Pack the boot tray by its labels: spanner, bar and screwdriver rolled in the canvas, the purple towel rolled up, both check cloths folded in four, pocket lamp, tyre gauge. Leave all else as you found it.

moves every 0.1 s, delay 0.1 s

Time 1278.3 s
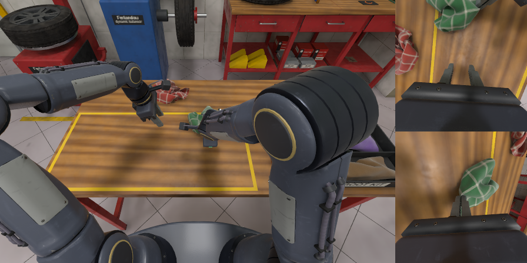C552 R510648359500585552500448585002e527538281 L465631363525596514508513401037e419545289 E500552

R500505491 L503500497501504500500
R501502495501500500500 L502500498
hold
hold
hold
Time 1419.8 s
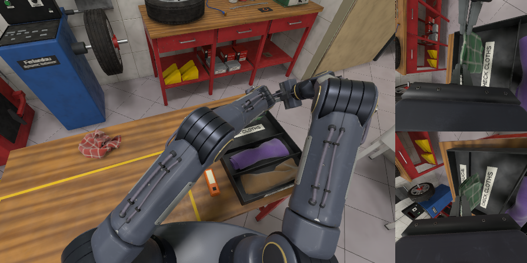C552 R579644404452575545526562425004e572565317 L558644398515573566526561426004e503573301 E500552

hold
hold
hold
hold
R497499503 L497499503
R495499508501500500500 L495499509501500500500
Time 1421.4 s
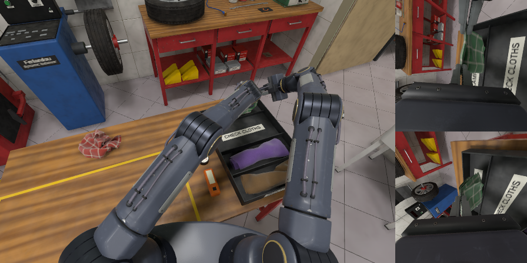C552 R573649423450572548525566429004e571582326 L552649417513570570525566429004e500588313 E500552

R496512509 L495513509
R498512503 L498512503501500500500
R499509500 L499509500
R499508499501500500500 L499507498
R499504499
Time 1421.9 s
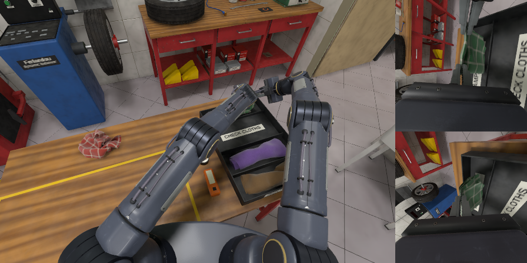C552 R571657428449571549525567430004e572591329 L550656421513569571525567430004e499597317 E500552

L499500498
hold
hold
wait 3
L498498498
hold
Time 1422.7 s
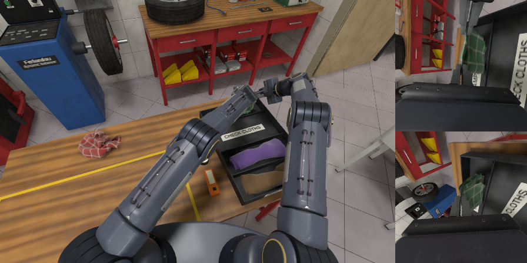C552 R571658428449571550525567430004e572592329 L551657421513569571525567430004e499598317 E500552

hold
L499499498
hold
hold
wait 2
R500499494 L500499494
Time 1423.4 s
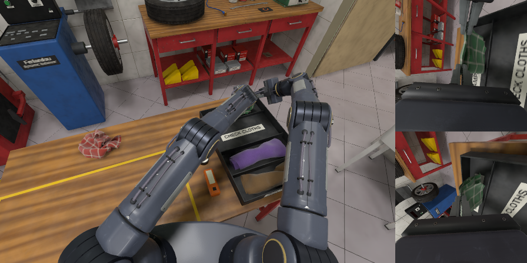C552 R571658428449571550525567430004e572592329 L550657421513569571525567430004e499597316 E500552

R502499489499500500500 L502500488499500499500
R504500483498500499500 L503501483498500499500
R505503480497500499500 L504503481498500499500
R504504480497500499500 L505504479497500499500
R504504480497500499500e497490497 L504505479497500499500
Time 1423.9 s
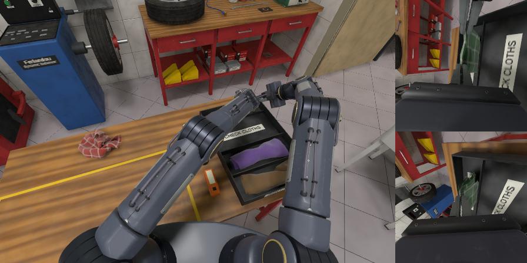C552 R574659421450573547525565428004e573586327 L553658414514571569526565428004e501591313 E500552

R505506480496500498500 L505507479496500499500
R505508481496500498500 L504509481496500499500
R505512482495500498500 L505512481495500498500
R505512483495500498500 L505513482495500498500
R505513482495500498500 L505514482495500498500
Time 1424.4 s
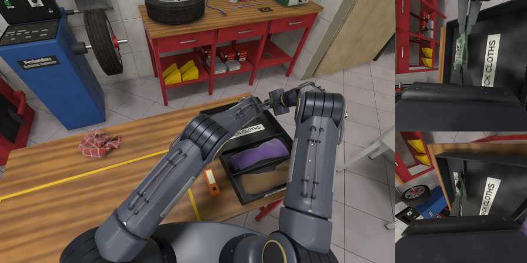C552 R576663412452577542527559424004e572581326 L556663405515575564528559424004e503587310 E500552

R506513482495500498500 L505514482495500498500
R506514482494500498500 L505514482494501498500
R505514483494500498500 L505513483494501498500
R504513484494500498500 L504512486494500498500
R504510487495500498500 L504511487495500498500
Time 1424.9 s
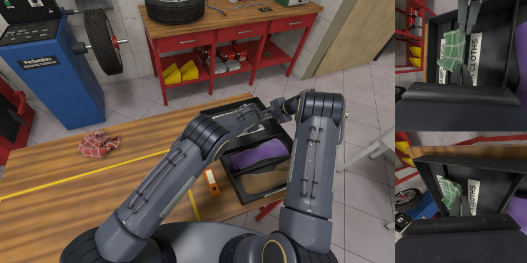C552 R580672402455583533529549418004e572581325 L559672395519581555529549418004e503587309 E500552

R503507490496500498500 L502508490496500499500
R501505493497500499500 L501505493497500499500
R500502496
L499500498
R499499499
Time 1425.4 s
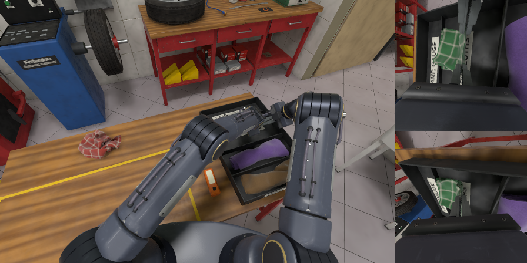C552 R582676398457585529530544415003e572582326 L561676391520584550530543415004e503588310 E500552

hold
L499499499
R500501496 L500501496
R501505493499500499500 L501504493499500500500
R502508489498500499500 L502508489498500499500
R503510487497500499500 L503510487497500499500
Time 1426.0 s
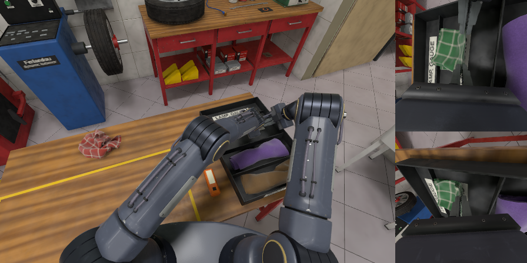C552 R582677397457586528530543415003e572582326 L561677390521584549531542415004e503588310 E500552

R504510487497500499500 L503510488497500499500
R503508488497500499500 L503508489497500499500
R502506492497500499500 L502506491498500499500
R501504494 L501504494
L500502496
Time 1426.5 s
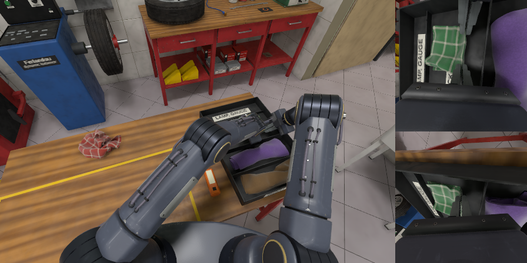C552 R584682392458588524531538413003e572583326 L563682385522586546531538413004e504589309 E500552

hold
hold
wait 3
L499499500
hold
L499499499
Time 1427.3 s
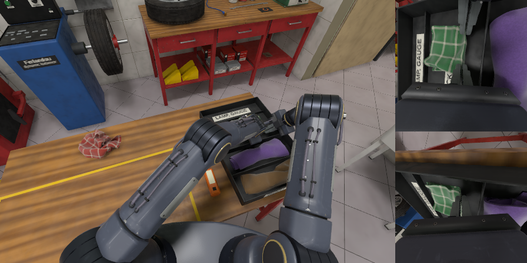C552 R584683391459588523531538413003e572583326 L563682384522586545531538413004e505589309 E500552

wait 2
R499498498500500499515 L500498498500500500509
R500498497500500499510 L500497497
hold
R500498498 L499498498
R500495495501500501500 L500496495
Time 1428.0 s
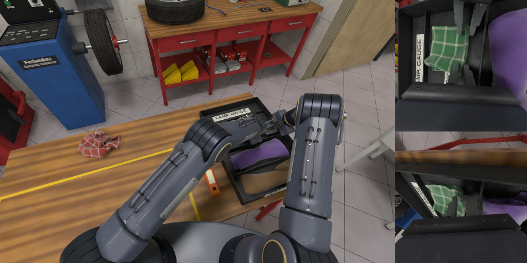C552 R584683390459588523531537413018e572582326 L564682384522586545531538413013e505589309 E500552

R502492492 L500491491501500500503
R505487490501500500500e500491496 L500486488
R507483490501500500509 L499483488501500500506
R508477493499500500500 L496477489500500500500
R508471495498500499517 L494470490498500500508
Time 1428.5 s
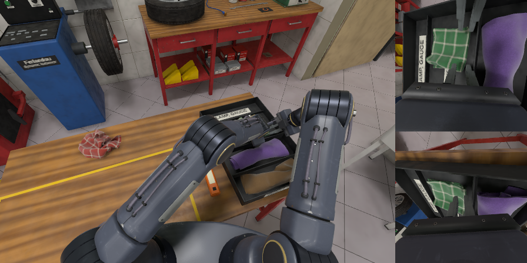C552 R587676387458588525531539413013e573577324 L564676379522586546531539413022e505583305 E500552

R506466498497500499500 L493467493497500499500
R503466500496500499500 L493469496496500498500
R501478500 L496480498
R500492500
L500499499
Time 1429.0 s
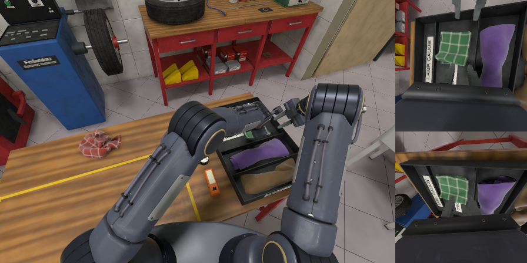C552 R590662386460589520531534411030e572571320 L562662377524587542532534412030e499571304 E500552

hold
hold
hold
L488495498498498501504
L475491497496495501503
L464485497495493501500
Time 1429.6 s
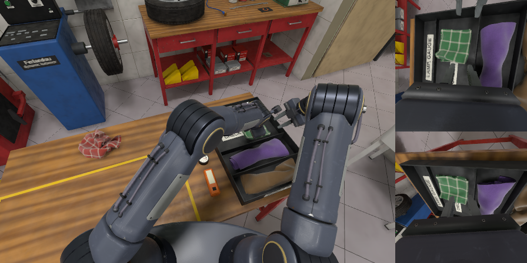C552 R590662386460589520531534411030e572571320 L558661376522589541534533412031e498570304 E500552

L457481496493491502500
L456480496493491502500
L454483496493491502500
L454487496493491502500
L453490498495491501503
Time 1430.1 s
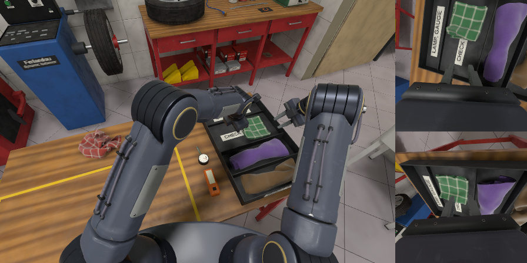C552 R590662386460589520531534411030e572571320 L535652374513594533547523415033e485558303 E500552

L453494499496492501500
L452498498497493500504
L452500498498493500500
L449500498497492500500
L450501498497492500500
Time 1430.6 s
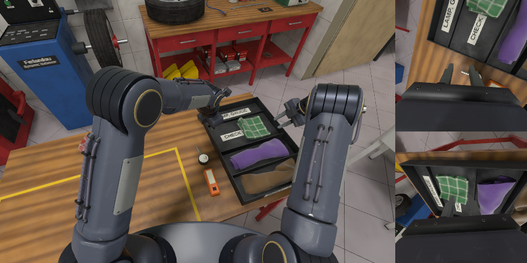C552 R590662386460589520531534411030e572571320 L509650374508596528559518422037e471550302 E500552

L451502498497492500500
L451502498497492500500e479495499
L451501498498493500500e480496499
L452500499498493500505
L450500500497492500503
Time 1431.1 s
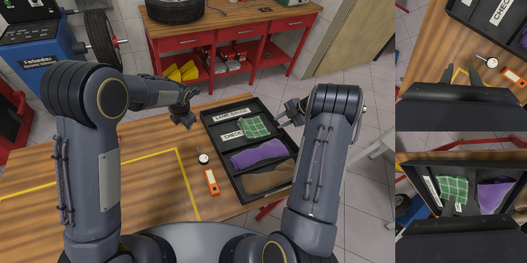C552 R590662386460589520531534411030e572571320 L483651373505597524570514430037e458546301 E500552

L452500500497492500500
L451500500497492500500
L451500499498493500500
L451501499498493500500
L451500499497492500500
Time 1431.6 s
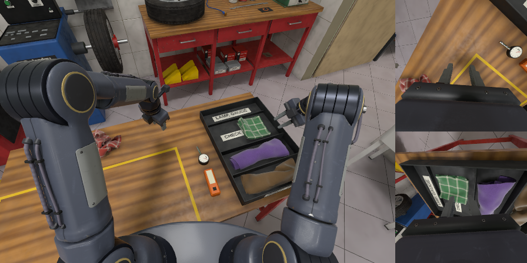C552 R591662386460589520531534411030e572571320 L456652373502598520580510441040e445546301 E500552

L451500500497492500500
L453500499498493500500
L453501499498493500503
L451501498497492500500
L450500499498492500500
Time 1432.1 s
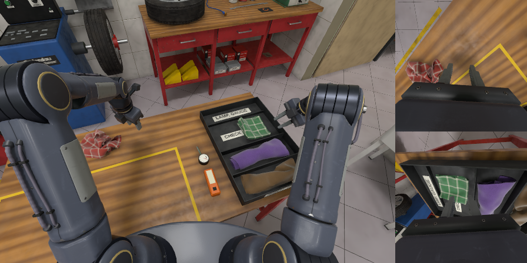C552 R591662386460589520531534411030e573571320 L432652373500599515587508451040e434547301 E500552

L452500498498493500500
L450501498497493500504
L451501498497492500500
L454500498498492500500
L459499499498493500500
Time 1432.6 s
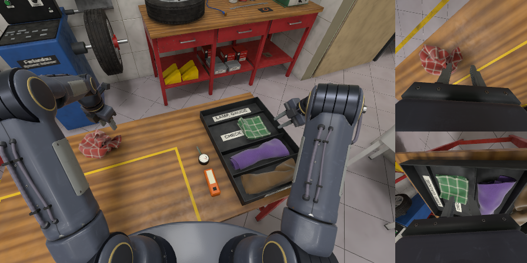C552 R591662386460589520531534411030e573571320 L405653373499600510593505464044e424552303 E500552

L464499500498494500500
L473500500499496500500
L481500499500497500500
L491500498500498500504
L498499499
